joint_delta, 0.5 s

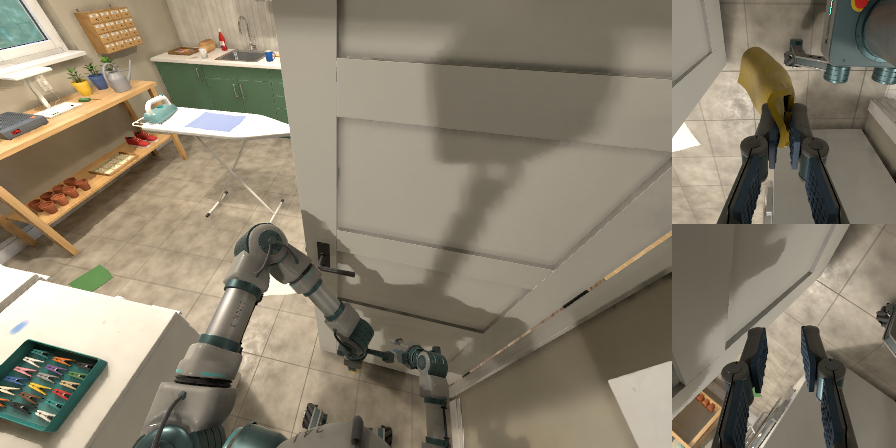R joints -3 0 -5 101 21 -70 67, 441 -119 698, 42 38 -82, -78 -32 -54, 27. L joints 103 8 -131 119 -98 49 -161, 308 23 833, -3 -1 -100, -100 0 3, 7. Torso joints 386. Base. Head 14 46. Camera 79 19 1691, 67 17 -72, 24 -97 0

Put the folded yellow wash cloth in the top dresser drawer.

R525459510541422615521475 L500500500500500500502498 B500500500 E500500
